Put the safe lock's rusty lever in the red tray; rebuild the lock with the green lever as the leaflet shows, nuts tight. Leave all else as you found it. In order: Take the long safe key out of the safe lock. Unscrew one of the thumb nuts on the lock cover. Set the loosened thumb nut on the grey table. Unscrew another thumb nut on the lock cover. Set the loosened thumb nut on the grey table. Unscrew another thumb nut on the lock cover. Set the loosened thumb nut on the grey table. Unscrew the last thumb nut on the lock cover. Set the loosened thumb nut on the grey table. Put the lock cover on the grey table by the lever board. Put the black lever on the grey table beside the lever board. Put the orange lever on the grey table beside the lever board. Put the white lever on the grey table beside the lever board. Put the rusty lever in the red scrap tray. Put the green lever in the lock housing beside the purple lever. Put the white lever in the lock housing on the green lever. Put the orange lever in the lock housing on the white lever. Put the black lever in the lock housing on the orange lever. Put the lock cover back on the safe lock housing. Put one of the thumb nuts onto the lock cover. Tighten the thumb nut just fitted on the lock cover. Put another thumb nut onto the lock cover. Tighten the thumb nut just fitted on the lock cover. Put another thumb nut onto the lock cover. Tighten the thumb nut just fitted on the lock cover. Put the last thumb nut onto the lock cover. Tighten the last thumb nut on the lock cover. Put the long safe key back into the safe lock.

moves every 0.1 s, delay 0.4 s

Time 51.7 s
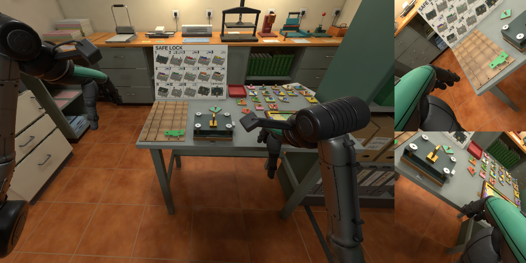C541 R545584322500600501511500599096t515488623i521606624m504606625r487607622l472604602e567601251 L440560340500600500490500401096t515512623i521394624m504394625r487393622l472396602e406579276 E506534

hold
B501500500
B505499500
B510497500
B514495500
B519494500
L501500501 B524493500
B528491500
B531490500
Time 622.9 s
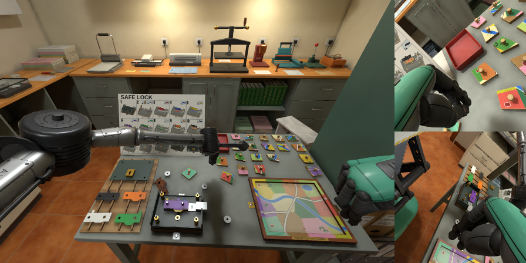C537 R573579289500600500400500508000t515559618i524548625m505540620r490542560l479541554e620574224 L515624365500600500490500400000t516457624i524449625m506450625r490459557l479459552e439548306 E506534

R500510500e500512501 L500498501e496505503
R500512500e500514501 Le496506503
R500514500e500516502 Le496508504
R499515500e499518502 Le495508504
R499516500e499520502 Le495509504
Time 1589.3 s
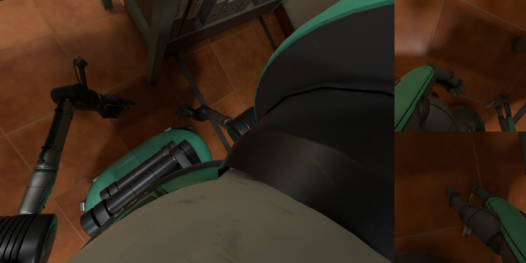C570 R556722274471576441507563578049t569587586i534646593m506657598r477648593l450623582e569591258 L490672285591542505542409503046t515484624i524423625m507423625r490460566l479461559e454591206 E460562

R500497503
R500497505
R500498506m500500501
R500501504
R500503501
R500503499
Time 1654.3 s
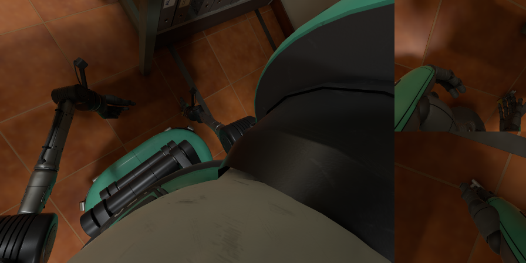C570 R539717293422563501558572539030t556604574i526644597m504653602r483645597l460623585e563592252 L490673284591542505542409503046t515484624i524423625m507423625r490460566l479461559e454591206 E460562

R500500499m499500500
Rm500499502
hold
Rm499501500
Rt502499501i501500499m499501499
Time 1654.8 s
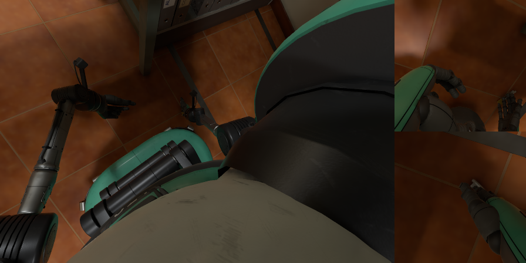C570 R539718292422562503558571541029t556604574i526644597m505653602r483645597l460623585e562592252 L490673284591542505542409503046t515484624i524423625m507423625r490460566l479461559e454591206 E460562

Rt507495502i504501498m500502498r499500499l499500500
Rt507492506i506502497m501502497r497501498l497501499
Rt509488509i506502497m501504495r496503497l493501498
Rt508490507m501504495r495503497l492500498
Rt505493505i502501499l494500498
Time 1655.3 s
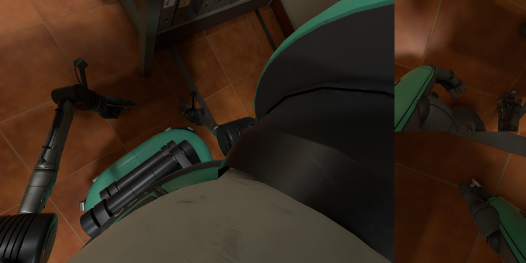C570 R539718292422562503558571541031t558602575i528644596m505653603r483645597l460623585e562592252 L490673284591542505542409503046t515484624i524423625m507423625r490460566l479461559e454591206 E460562

Rt502495504m501502497r496501499
Rt501497502
Rt502499500m502501498r496500499
R500499500t501500500
R500498500m503502496r496501498
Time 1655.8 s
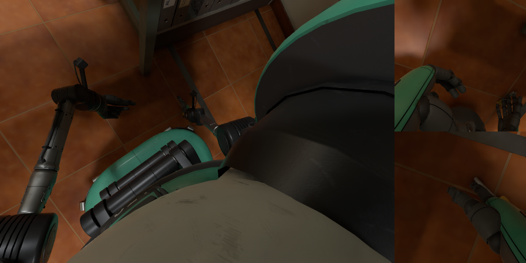C570 R539718292422562503558571541047t568589585i534646593m504657598r479648594l451623584e562592252 L490673284591542505542409503046t515484624i524423625m507423625r490460566l479461559e454591206 E460562

R500496501r496501497
R500494501m504503494
R501493500m504504493r496501497
R500492500m504504493r496502495
R499493500m500502496r500503496
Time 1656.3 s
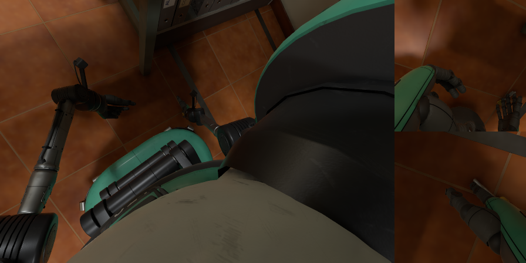C570 R539717292422562503558571541048t569588586i534646593m504655600r478647595l451623583e563592251 L490673284591542505542409503046t515484624i524423625m507423625r490460566l479461559e454591206 E460562

Rm498501498r502502497
R500498500m498501499
hold
hold
Rr500502498
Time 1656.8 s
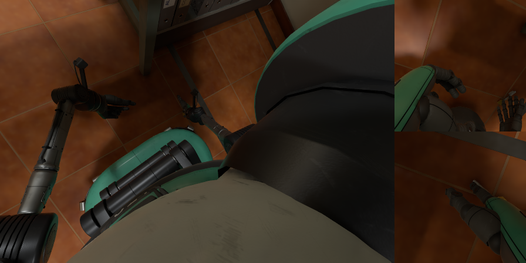C570 R539714293422562503558571541048t569588586i534646593m507655600r476647595l451623583e566590246 L490673284591542505542409503046t515484624i524423625m507423625r490460566l479461559e454591206 E460562

Rt498503497i498500501r501502498
Rt494508495i496498502m499499502r502502498l501501499
Rt494510492i494498503m499497503r503500501l504500500
Rt490512491i495498502m499497503r504498502l507501501
Rm499498502r504498502l507502499
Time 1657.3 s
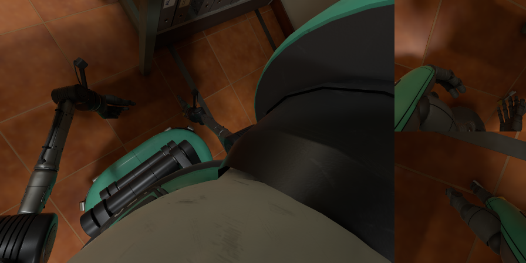C570 R539714292422562503558571541048t569589586i534646593m506657598r477647595l451623583e567590246 L490673284591542505542409503046t515484624i524423625m507423625r490460566l479461559e454591206 E460562

Rt493505497
Rr501500500
hold
R500500500e503499504
R500502501497501498500e504499507
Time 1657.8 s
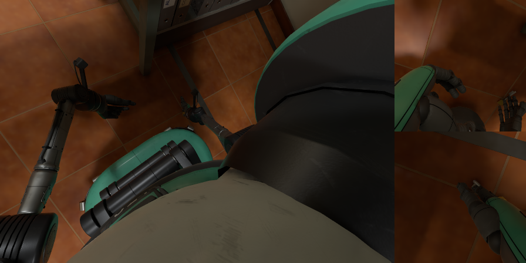C570 R539714292422562503558571541030t557603575i527643597m504653602r482645597l459624584e567590246 L490673284591542505542409503046t515484624i524423625m507423625r490460566l479461559e454591206 E460562

R501504502496501497500e503500509
R500506502497500498500e499502510
R500506500
R500505501500500500500
R501504500
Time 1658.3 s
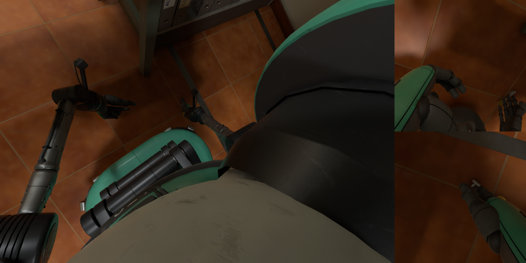C570 R539715293423564502559571538030t556604575i527643597m504653602r482645597l460624584e568591249 L490674285591542505542409503046t515484624i524423625m507423625r490460566l479461559e454591207 E460562

hold
R500502500
R500501501
R501501501
R502500500
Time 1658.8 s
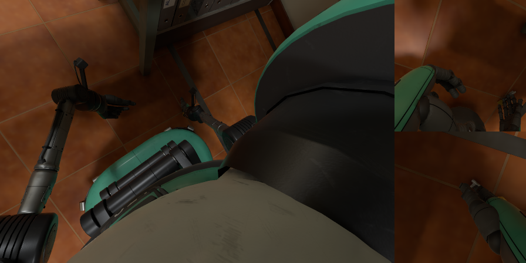C570 R539717293423564501560571538030t556604575i527643597m504653602r482645597l460624584e566591252 L490673284591542505542409503046t515484624i524423625m507423625r490460566l479461559e454591206 E460562

hold
R501500500
hold
hold
hold
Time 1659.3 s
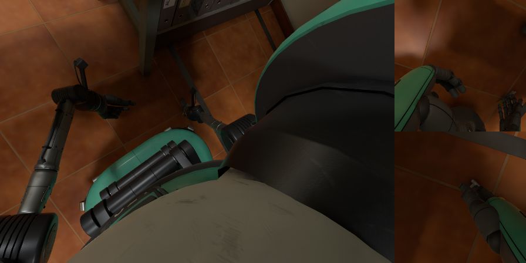C570 R540718293423564501560571538029t556604575i527643597m504653602r482645597l460624584e565591253 L490673284591542505542409503046t515484624i524423625m507423625r490460566l479461559e454591206 E460562

hold
Rt503498501i501501499m500502498
Rt507495503i504502498m501503497r498501499l499501499
Rt509490508i506502497m501504495r496502497l496500498
Rt510489508i506502498m501505494r496503496l493500498
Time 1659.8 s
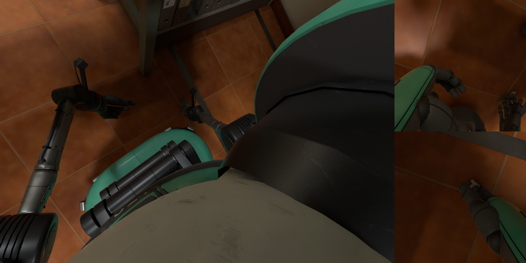C570 R540718293424565502561570538029t556604575i527643597m504652604r483645597l460624584e565592253 L490673285591542505542409503046t515484624i524423625m507423625r490460566l479461559e454591207 E460562

Rt503493506r496503497l492500498
Rt502496503m501505493
Rt502497502m501506492r497501499
Rt504496502m501507491r497501498
Rt503497501m501508490
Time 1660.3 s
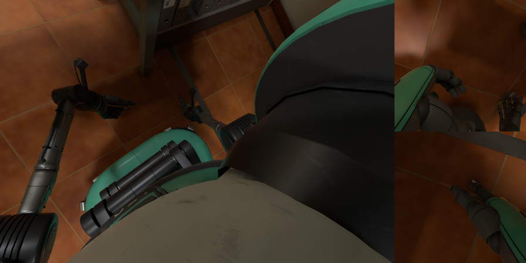C570 R540718293424565502561570538042t566592583i534646593m505652603r479647594l453624582e564592253 L490673285591542505542409503046t515484624i524423625m507423625r490460566l479461559e454591207 E460562

Rt501498501m502508489r496501498
Rm502509488
Rm502509488
Rm502510487r496500499
Rm503508488
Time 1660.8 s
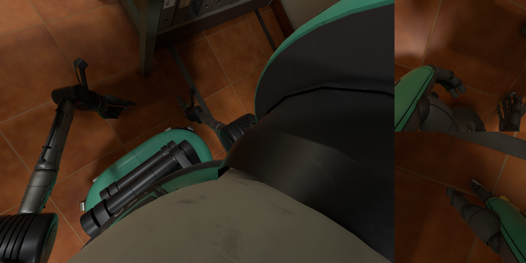C570 R539718293425566502561569538046t569588586i535646593m505653602r479648593l450624581e564592253 L490673285591542505542409503046t515484624i524423625m507423625r490460566l479461559e454591207 E460562

Rr495498501
Rm505501498r495498502
Rm506500500r495497503
Rm506499501r495497504
Rm507499501
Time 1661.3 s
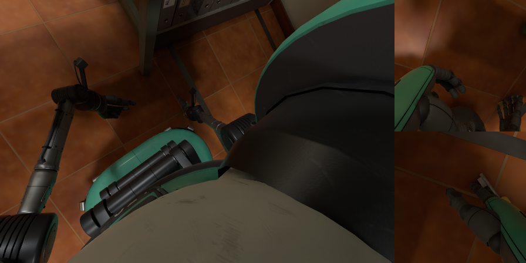C570 R540718293424565501560570538051t569588586i535646593m503661591r478650590l450624582e565591253 L490673284591542505542409503046t515484624i524423625m507423625r490460566l479461559e454591206 E460562

Rm507499501r495497503
Rm507500501r495497503
Rm507500501
hold
Rm508500500
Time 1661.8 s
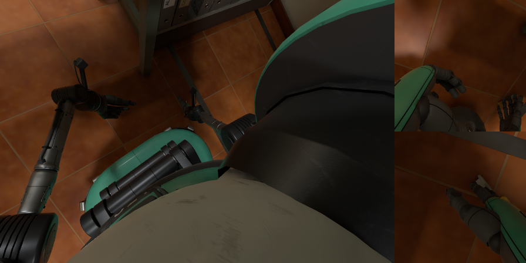C570 R540718293423564501560571538050t569588586i535646593m504659595r478648593l450624582e565591253 L490673284591542505542409503046t515484624i524423625m507423625r490460566l479461559e454591206 E460562

Rr494498501
R500499500
R500498500m508500499
R500498500
R500497500m508501497r494499500
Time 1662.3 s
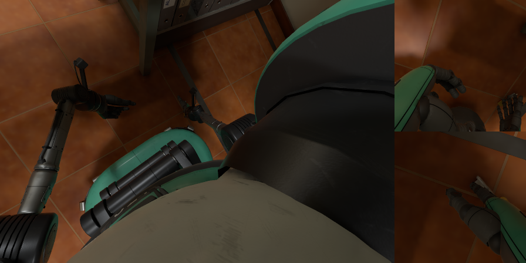C570 R540718293423564501560571538049t569588586i535646593m504657598r478647594l450624582e565591253 L490673284591542505542409503046t515484624i524423625m507423625r490460566l479461559e454591206 E460562

R500497500
R500496500m508504494r493500499
hold
Rm507504494r494500499
Rm507502496r494500499
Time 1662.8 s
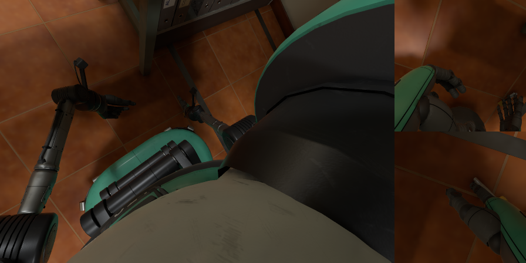C570 R540717293423564501560571538047t569588586i535646593m506655601r478646595l450624582e566591252 L490673284591542505542409503046t515484624i524423625m507423625r490460566l479461559e454591206 E460562

hold
hold
Rm507501497
hold
hold
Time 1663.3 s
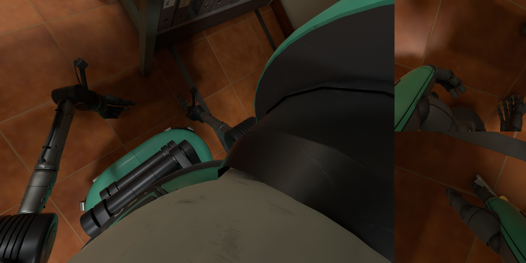C570 R540716293423564501560571538049t569588586i535646593m506657597r477648593l450624582e567591251 L490673284591542505542409503046t515484624i524423625m507423625r490460566l479461559e454591206 E460562

Rm506502495r493499500
Rm506502494
Rm506503493
Rm506503493
Rm506502496
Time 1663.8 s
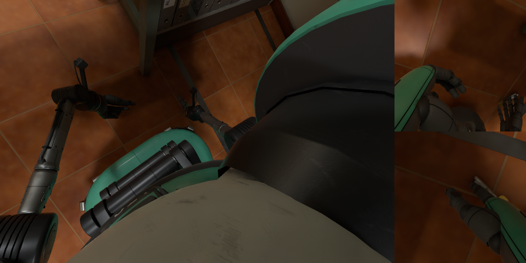C570 R540716293423564501560571538048t569588586i535646593m506656599r477648593l450624582e567591251 L490673284591542505542409503046t515484624i524423625m507423625r490460566l479461559e454591206 E460562

Rm506500500
Rm506499502
Rm506498502
Rm506499502
hold
